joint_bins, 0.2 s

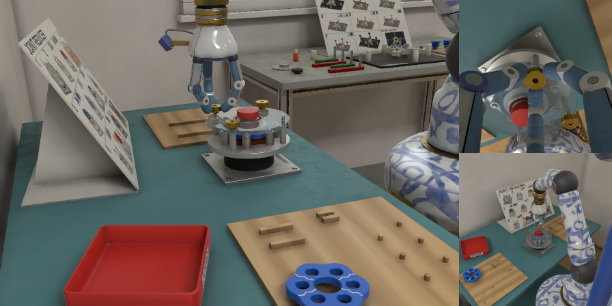R joints 13 25 -15 95 7 61 122, 491 -198 116, 1 -1 -100, -89 -46 0, 21, tips 0 -18 146, 16 8 147, -17 10 146. Torso joints 461. Base. Camera 758 666 361, -30 -88 -36, -94 33 -3

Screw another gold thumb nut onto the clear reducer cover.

132 128 133 129 126 127 102 42 128 125 129 130 129 129 126 129 128 128 128 128 128
